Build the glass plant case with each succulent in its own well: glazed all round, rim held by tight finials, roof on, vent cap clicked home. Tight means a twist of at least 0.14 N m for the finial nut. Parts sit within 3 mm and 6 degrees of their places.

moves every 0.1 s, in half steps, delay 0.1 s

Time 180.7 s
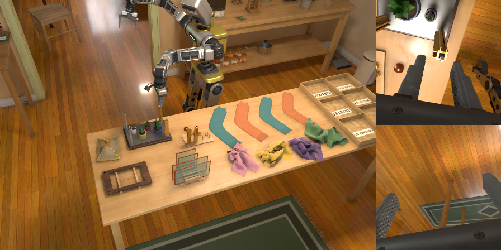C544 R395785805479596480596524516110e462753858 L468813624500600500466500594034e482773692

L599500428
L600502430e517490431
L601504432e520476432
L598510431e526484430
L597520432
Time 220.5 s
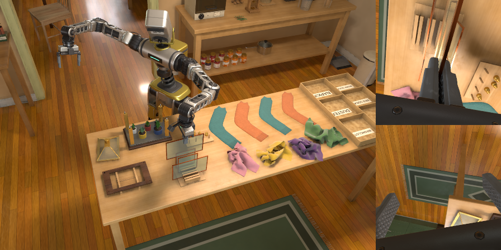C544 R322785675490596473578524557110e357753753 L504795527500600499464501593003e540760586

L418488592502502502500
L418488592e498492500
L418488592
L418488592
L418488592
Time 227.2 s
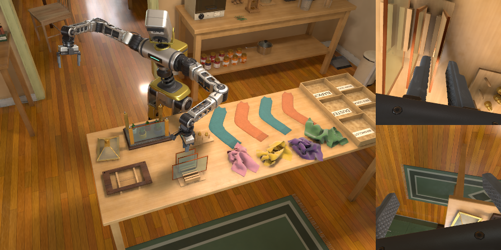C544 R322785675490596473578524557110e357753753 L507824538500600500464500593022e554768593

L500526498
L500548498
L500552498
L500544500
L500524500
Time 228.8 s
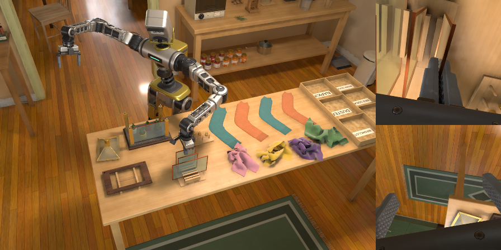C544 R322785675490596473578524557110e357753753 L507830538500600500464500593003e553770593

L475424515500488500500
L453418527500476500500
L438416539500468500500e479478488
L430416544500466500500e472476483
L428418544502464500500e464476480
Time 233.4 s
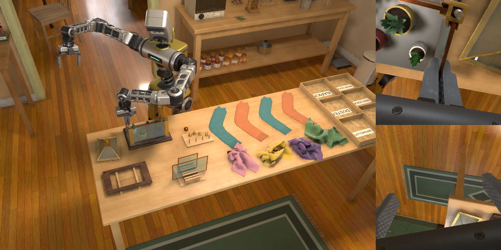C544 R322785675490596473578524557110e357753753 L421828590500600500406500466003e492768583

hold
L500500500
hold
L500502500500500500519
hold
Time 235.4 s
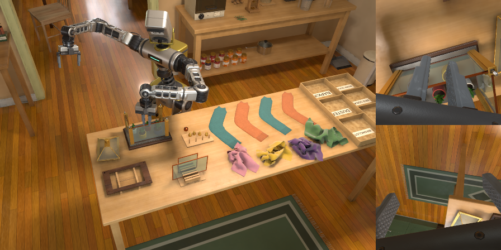C544 R322785675490596473578524557110e357753753 L455807566497599485402500520022e525760582

L595498431488546503500
L595500429488544503500
L595506431489544505500
L593510431489546507500
L591520433491544507500
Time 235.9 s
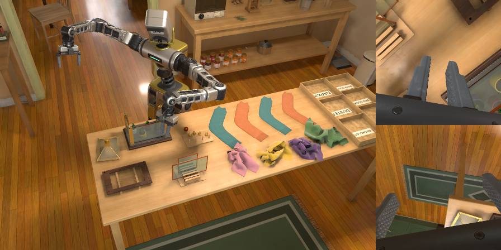C544 R322785675490596473578524557110e357753753 L481807547485597479418499557022e550764591

L589530436491544507500
L588540438491542507500
L586546440493542507500
L582550443493540509500
L578550445493538509500
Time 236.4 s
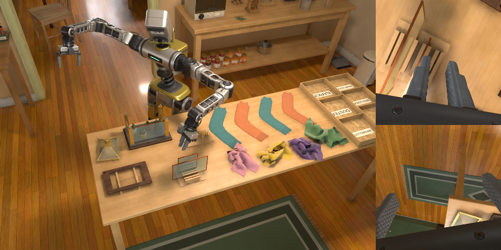C544 R322785675490596473578524557110e357753753 L504817531470593481446499584022e562767600

L564542457495530507500
L545530469496522504500
L522514483
L508504495498504500500
hold
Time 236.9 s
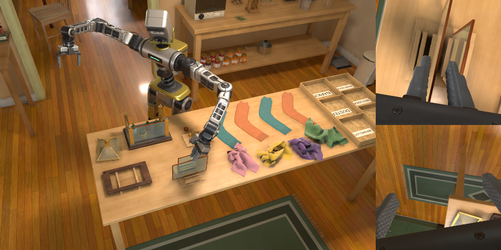C544 R322785675490596473578524557110e357753753 L517825522462591485464500593022e561769599

hold
L489524495
L481544490
L479550490
L483540494e484502484
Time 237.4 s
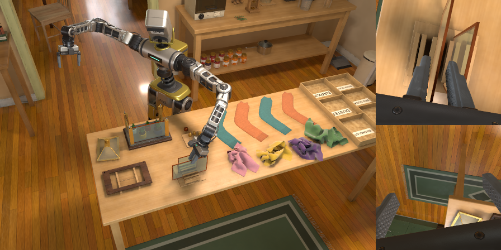C544 R322785675490596473578524557110e357753753 L514831521462591485464500593022e559770597

L492522497
L496506498500500500500
hold
hold
L500500500500500500478
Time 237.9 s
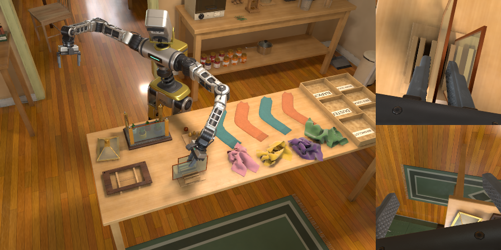C544 R322785675490596473578524557110e357753753 L512835521462591485464500593022e557770595

hold
hold
hold
L500496500
L500474500
L500448500
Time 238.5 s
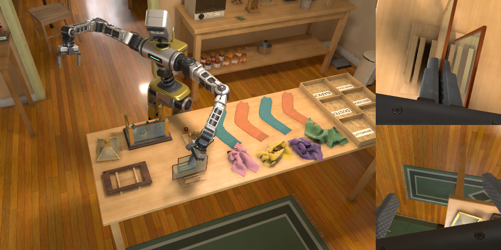C544 R322785675490596473578524557110e357753753 L512835521462591485464500593003e557770596

L500426500
L500414500
L500396500
L498382500
L494374505
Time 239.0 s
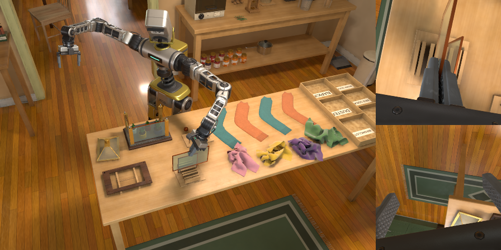C544 R322785675490596473578524557110e357753753 L513812521462591485464500593003e558767597

L488378515
L468398540
L447422566
L433456586
L426482597
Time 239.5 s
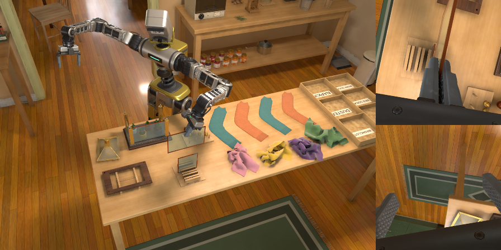C544 R322785675490596473578524557110e357753753 L504785531462591485464501593003e558763597

L425498601
L423500603
L421502603502504500500
L421500603e494492497
L421502603e487486491
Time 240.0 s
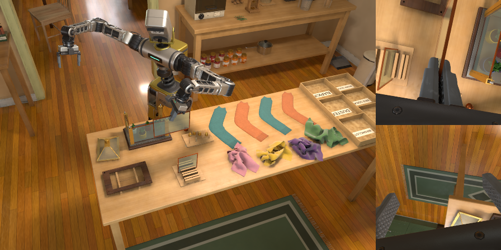C544 R322785675490596473578524557110e357753753 L485785557463592485465501594003e562764600

L421500603
L421502603
L421502603
L421504603
L421506601502502502500
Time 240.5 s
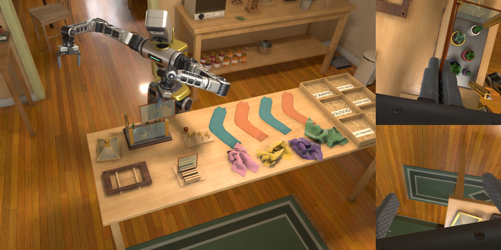C544 R322785675490596473578524557110e357753753 L464785584462591485465501594003e554759594

L421508601e417462463
L423510601e406458466
L427516599e394458474
L434524590500502500500
L456536559
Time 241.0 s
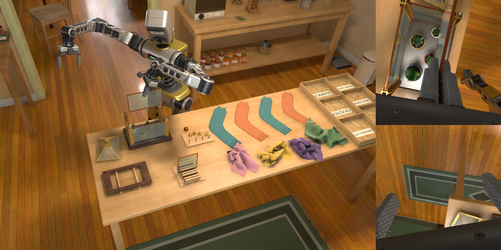C544 R322785675490596473578524557110e357753753 L446787607462591486465500594003e531750585

L483546526
L499532506
L502512500
L500500500
hold
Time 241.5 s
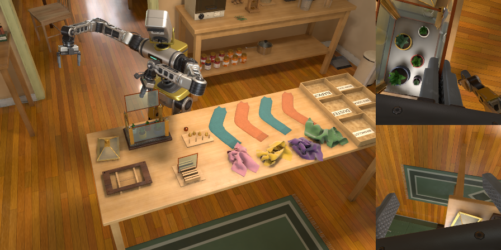C544 R322785675490596473578524557110e357753753 L440795615462591486466500594003e521750583

L500500500
L498504500
L498508500
L498510500500502502500
L500510500
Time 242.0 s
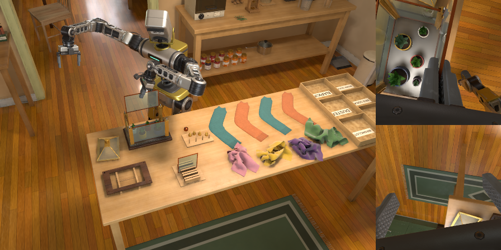C544 R322785675490596473578524557110e357753753 L440796615462591486466500594003e521750583

L500510500
L500510500
L500510500
L500506500
hold
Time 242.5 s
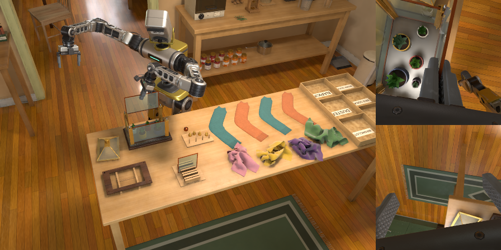C544 R322785675490596473578524557110e357753753 L440799615461591486467500594003e521752582

hold
L500520500
L500544500
L500562500
L500568500e495532494
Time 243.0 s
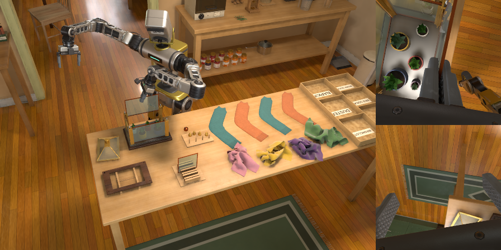C544 R322785675490596473578524557110e357753753 L440806615461591486467500594003e521755582

L498570500e490530497
L498570500
L500566500
L500558500
L500544500
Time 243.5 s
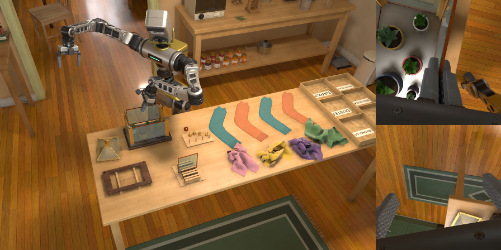C544 R322785675490596473578524557110e357753753 L440824615461591486467500594003e519764581

L500528500
L500512500
hold
hold
L500502502500500500519
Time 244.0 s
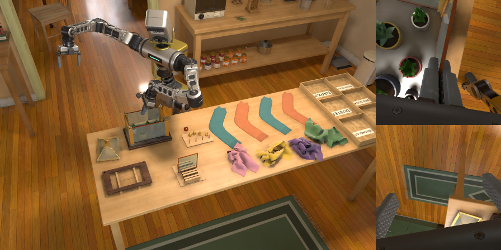C544 R322785675490596473578524557110e357753753 L440829615461591486467500594003e519768580

hold
hold
L500500500
L500486500
L500460500
L505438493
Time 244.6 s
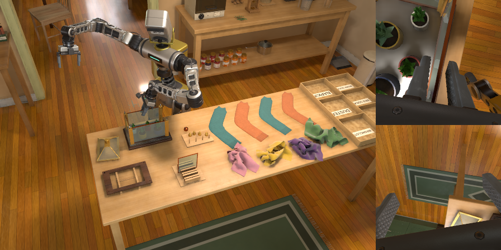C544 R322785675490596473578524557110e357753753 L440829615461591486467500594022e519768580

L516428480502500498500e535452508
L535438456503500494500
L556462429503498490500
L571482412505498487500
L576488407505500487500
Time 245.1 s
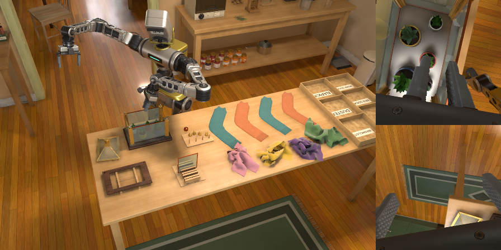C544 R322785675490596473578524557110e357753753 L447814606465593487466500594022e532760583

L576490407505500487500
L576494407503500488500
L576496405502500486500
L578500407504498485500
L576502407504498485500
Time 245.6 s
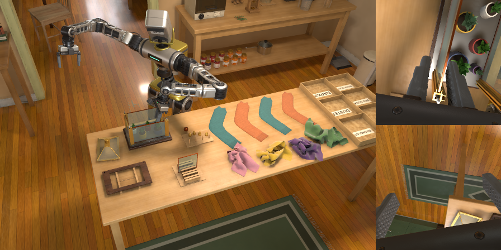C544 R322785675490596473578524557110e357753753 L467811582476597491466500594022e552763593

L576504407503500488500
L576508407503500488500e509498509
L576514407502498486500e502496502
L574520407502498486500e493500495
L574530409505500487500e487504489
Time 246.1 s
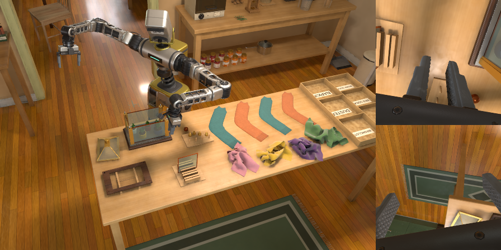C544 R322785675490596473578525557110e357753753 L488813557487599496465499594022e557764596

L572536409503500488500e480500486
L571540412503500488500
L560534423501500488500
L546528443501500490500
L528518465
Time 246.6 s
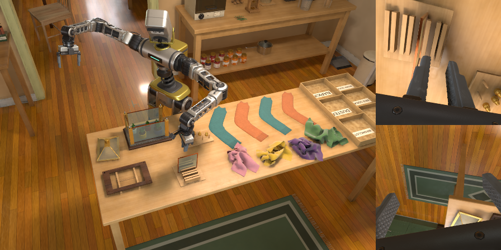C544 R322785675490596473578524557110e357753753 L507822535497600500464499593022e552765592

L510508485
hold
L498500498
hold
L500514500
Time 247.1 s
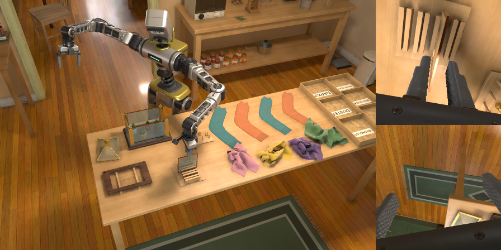C544 R322785675490596473578524557110e357753753 L511824530500600500465500594022e550765591

L502538502
L502552502
L502552500500498500500
L500536500
L500516500
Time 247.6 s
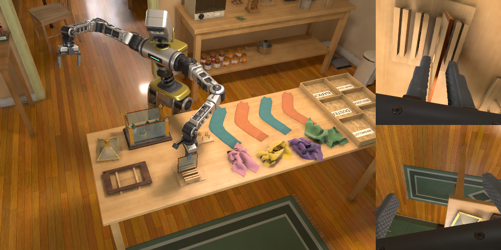C544 R322785675490596473578524557110e357753753 L511833530500600500464500593022e549767590

hold
hold
L500500500500500500478
hold
hold
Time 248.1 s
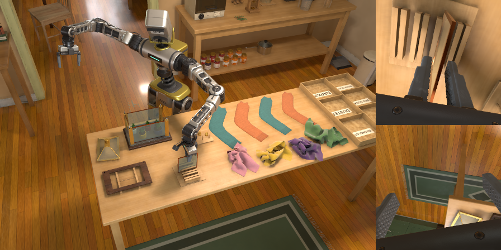C544 R322785675490596473578524557110e357753753 L511835530500600500464500593020e549768590

hold
L500488502
L500464502
L498440504
L495426509500496500500
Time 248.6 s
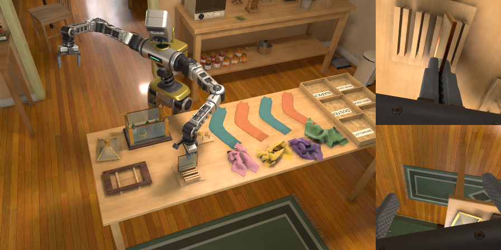C544 R322785675490596473578524557110e357753753 L511831530500600500464500593003e550767591

L489416523502486500500
L481408542502476500500e515474512
L472402557500468500500
L471400562500464500500
L469404566502462500500
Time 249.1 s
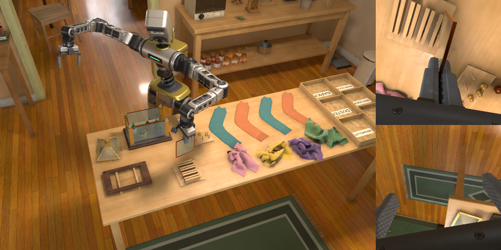C544 R322785675490596473578524557110e357753753 L506807540500600499447500585003e553762593

L466410572502460500500
L461422583502456500500
L456440593500448500500
L451460602500442500500
L447480606502440500500
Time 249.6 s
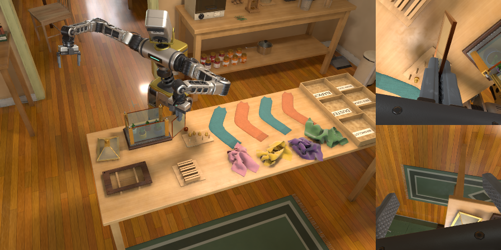C544 R322785675490596473578524557110e357753753 L496787561500600499417501556003e555759595

L448494610502438502500e492486497
L446500611502438502500e487478495
L448504612502438502500
L446508613502438500500
L448514608502440500500
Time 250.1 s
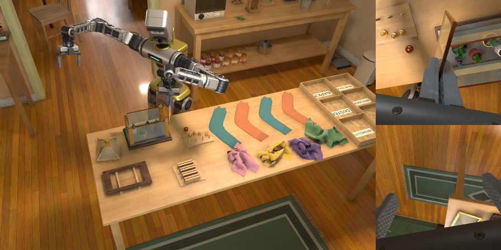C544 R322785675490596473578524557110e357753753 L483786590500600499400500503003e552754594

L451522602502442502500
L463532581502456502500
L479544543502476502500
L492540515
L498522504
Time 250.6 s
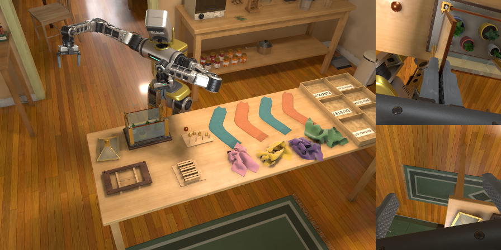C544 R322785675490596473578524557110e357753753 L474794609500600499406500466003e542749589

hold
L500500500
hold
L500502500
L498506502
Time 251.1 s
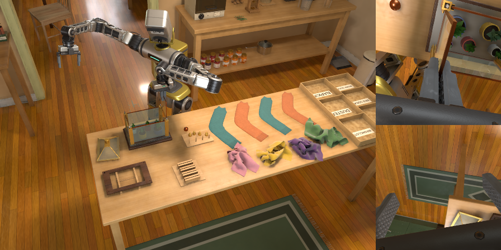C544 R322785675490596473578524557110e357753753 L474795609500600500406500466003e542751589

L498510502
L498512502
L500512500
L500510500
L500510500
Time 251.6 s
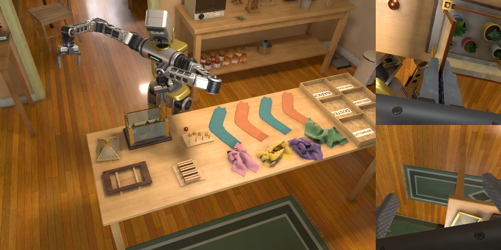C544 R322785675490596473578524557110e357753753 L473798609500600500406500466003e542751589

L500510500
L500506500
hold
hold
L500522500
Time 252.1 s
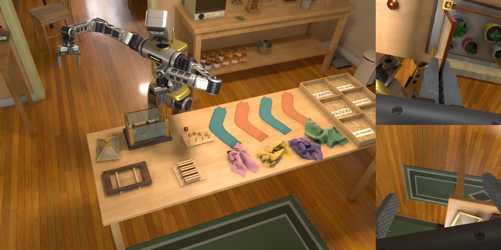C544 R322785675490596473578524557110e357753753 L473800610500600500406500466003e542752588

L500546500e500508500
L500562500e500516498
L500566500498500500500
L500570502
L500570500
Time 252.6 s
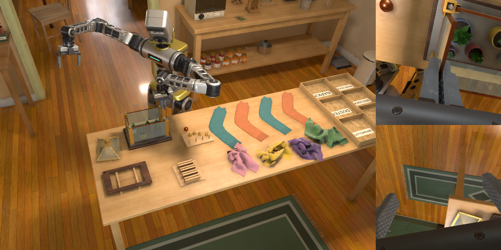C544 R322785675490596473578524557110e357753753 L473814610500600499406500466003e542756588

L500568500
L500560500
L500544500
L500526500
L500512500
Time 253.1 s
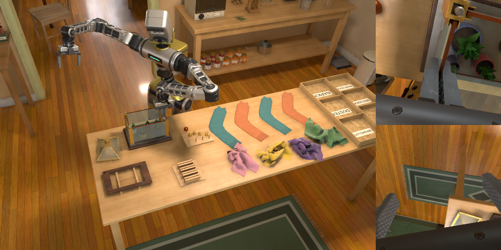C544 R322785675490596473578524557110e357753753 L473829610500600499406500466003e540763586

hold
hold
E498500
E482500
E454500
E419500
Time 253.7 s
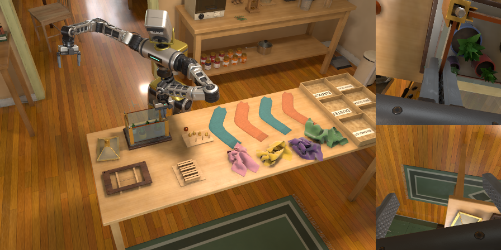C544 R322785675490596473578524557110e357753753 L473830609500600499406500466003e540763586

E389500
E369500
E363500
E372500
E396500
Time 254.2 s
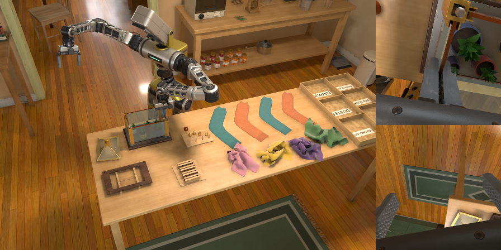C544 R322785675490596473578524557110e357753753 L473830609500600499406500466003e540763586

E431500
hold
hold
hold
hold
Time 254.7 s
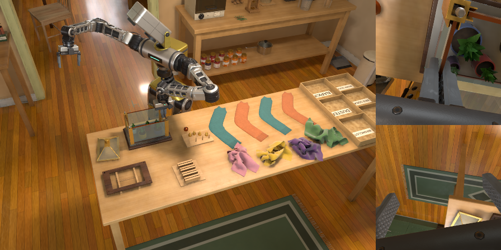C544 R322785675490596473578524557110e357753753 L473830609500600499406500466003e540763586

hold
hold
L500500500
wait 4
R500500500500500500460 L500500500500500500514
R500500500500500500460 L500500500500500500511
R500500500500500500460
R500500500500500500470
hold
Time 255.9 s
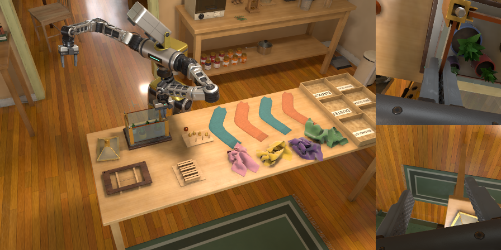C544 R322785675490596473578524557058e357753753 L473830609500600499406500466003e540763586

hold
hold
hold
R496514495503498499500 L500486500
R489536487505496498500 L500464500
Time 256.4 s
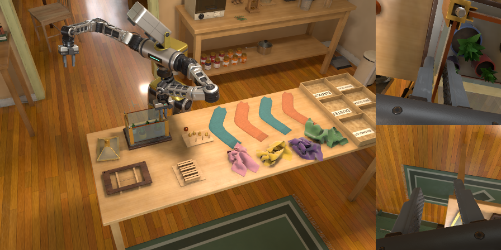C544 R322785675490596473578524557040e357753753 L473830609500600499406500466014e540763586

R480566475509492496500 L502440492500498500500
R473590467512488495500 L506424481499498502500
R469604462514486496500 L512424454499494506500
R468608459515486497500 L520436422497490510500
R466608458515486497500e482502410 L526446400496486511500
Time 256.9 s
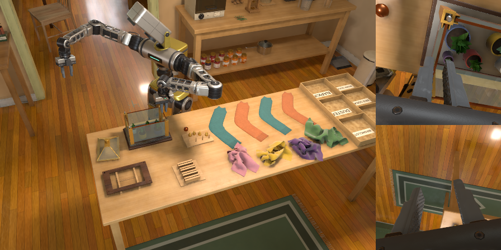C544 R316803668495598481574516565040e353752742 L474814605498600499407497464014e546759589

R466608458515486497500e484516402 L528450392496486511500
R465606460515486497500e488534397 L528450392495486513500
R465606460515486497500e495552390 L529452395493486512500
R469594465512488500500e503554401 L530450393491484511500
R477572471509490500500 L528450392493484512500
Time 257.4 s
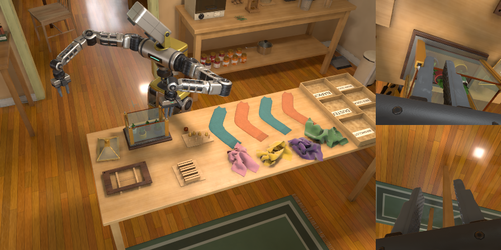C544 R307832658500600496565503576040e350759716 L482800577487599494413485453014e558761597

R485544482506494501500 L527450394493486512500
R493518492 L528450396491486511500
L526456409492488510500
L518466430493490508500
L511480456495494504500
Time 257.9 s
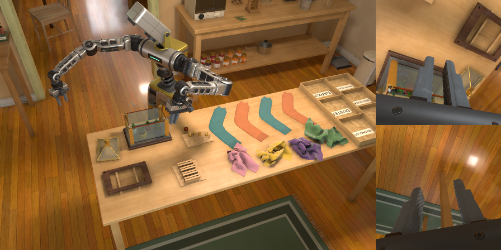C544 R304843653500600501562499579040e351767703 L490787550477596486422473444014e557760597

L504492480
L500498496
R500500500
hold
hold
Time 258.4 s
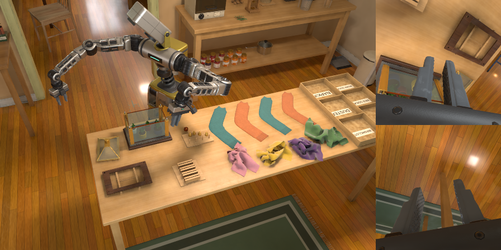C544 R304843654500600500562500579040e351767703 L491785544476596484424471442014e556759596

hold
R500496500
hold
hold
hold
B500500502
